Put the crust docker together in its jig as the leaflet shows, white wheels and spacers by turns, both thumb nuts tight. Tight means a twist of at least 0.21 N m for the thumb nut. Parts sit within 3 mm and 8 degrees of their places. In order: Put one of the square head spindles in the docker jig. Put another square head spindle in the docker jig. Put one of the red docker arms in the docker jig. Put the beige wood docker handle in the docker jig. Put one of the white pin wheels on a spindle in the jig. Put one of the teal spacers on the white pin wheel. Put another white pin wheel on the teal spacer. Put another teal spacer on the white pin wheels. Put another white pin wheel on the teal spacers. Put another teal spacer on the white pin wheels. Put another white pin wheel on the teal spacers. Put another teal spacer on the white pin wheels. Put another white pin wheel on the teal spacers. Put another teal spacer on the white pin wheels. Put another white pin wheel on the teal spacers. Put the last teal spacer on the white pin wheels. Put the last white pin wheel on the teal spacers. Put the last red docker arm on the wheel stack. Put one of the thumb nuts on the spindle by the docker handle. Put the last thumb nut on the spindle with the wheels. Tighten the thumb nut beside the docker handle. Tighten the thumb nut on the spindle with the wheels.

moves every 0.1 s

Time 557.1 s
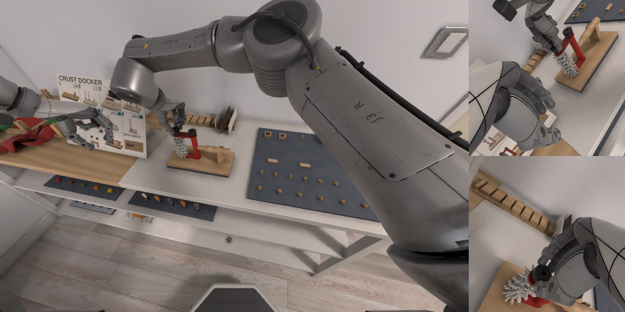C545 R446594376500600500536500593022t515531634i526570635m507568635r489546560e518521324 L399584346500600500439500421030t515472635i526426636m507426635r489456571e353521248 E500546

R501500498501527499500t500517495
R500499498501524500500t500517495e472522490
R501499499500519500500t500517495
R502500499500514499500t500517495
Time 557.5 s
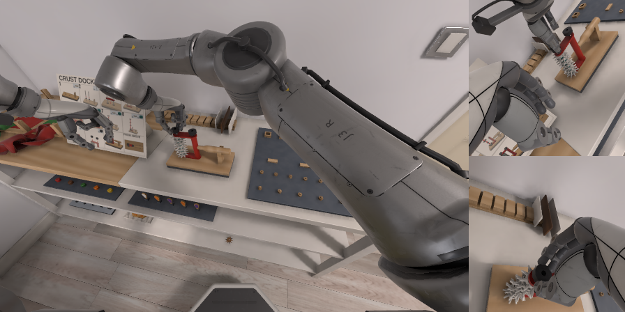C545 R446594376500600500565500576022t515531634i526570635m507568635r489546560e508528320 L399584346501600500439500421030t515472635i526426636m507426635r489456571e353521248 E500546

R501500499500510499500t500517495
R501499498501506500500t499517495
Rt499517495
Rt499517495
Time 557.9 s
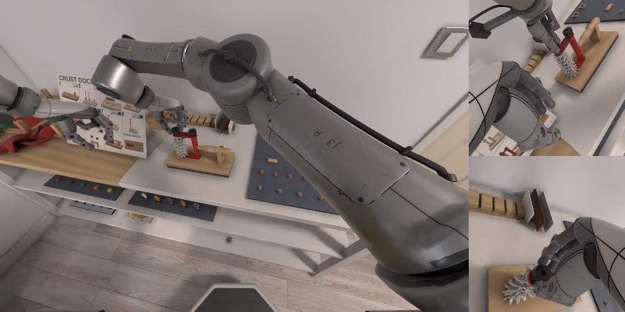C545 R446594376500600501573499569022t515531634i526570635m507568635r489546560e504530319 L399584346501600500439501421030t515472635i526426636m507426635r489456571e353521248 E500546

Rt499517495
Rt499513497i499494498m500494498
Rt500504499i500498499m500498499
Rt500499500i500501500m500501500
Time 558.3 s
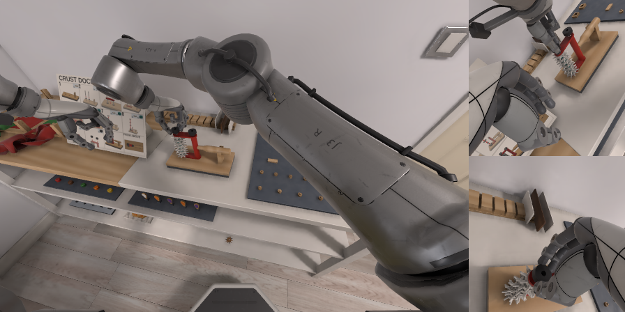C545 R446594376501600501572499569023t515530634i526570635m507569636r489546560e504530319 L399584346501600500439501421030t515472635i526426636m507426635r489456571e353521248 E500546

hold
Ri500501500m500501500
Rt500499500i500501500m500501500
Rt500497500i500503500m500503500
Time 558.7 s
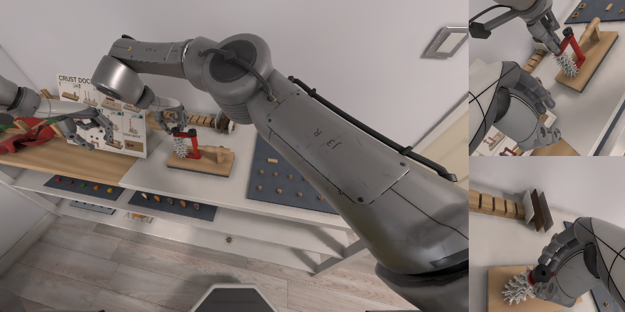C545 R446594376501600501572499569027t515529634i526572635m507571636r489546560e504530319 L399584346501600500439501421030t515472635i526426636m507426635r489456571e353521248 E500546

Rt499493500i500507500m500508500r500499503
Rr500498506
Rr500497507
Rt500499500r500498507
